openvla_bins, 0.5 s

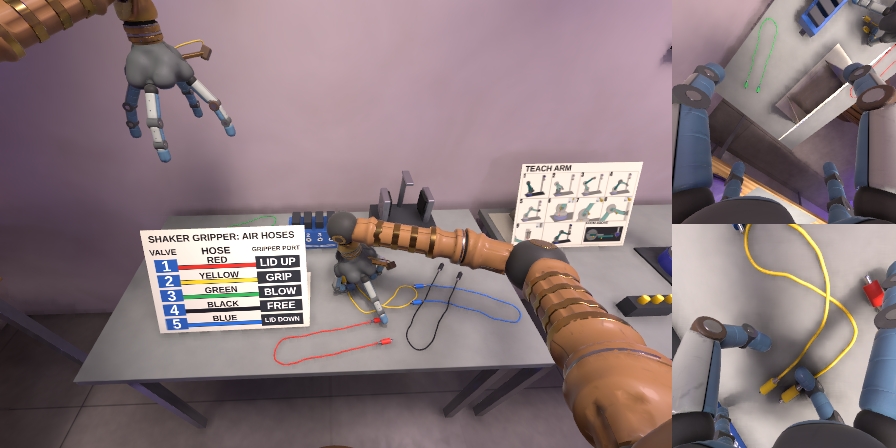R 86 189 908, 25 64 73, -89 44 -8, 52, tips 0 -36 165, 146 0 158, 0 36 165, -146 0 157. L -362 -221 666, 0 72 69, 100 -2 3, 195, tips 0 110 179, 110 0 179, 0 -110 179, -110 0 179. Base. Camera 781, 0 -72 -70

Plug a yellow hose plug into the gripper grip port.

148 138 117 128 128 128 68 128 128 128 128 128 128 128 128 128 128 128 128 128 128 128 128 128 128 255 128 128 128 128 128 128 128 128 128 128 128 128 128 128 128
